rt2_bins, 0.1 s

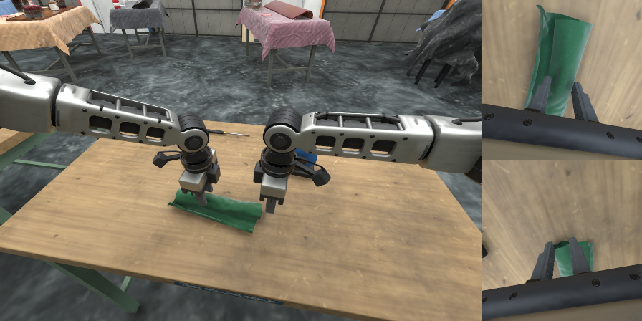R 418 -56 917, 0 0 -100, -98 21 0, 24. L 457 113 887, 5 -1 -100, 98 -20 6, 34. Base. Camera 123 4 1325, 73 3 -68, 5 -100 0

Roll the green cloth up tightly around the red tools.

0 128 128 128 128 128 128 199 129 128 129 130 136 128 177 128 128 128
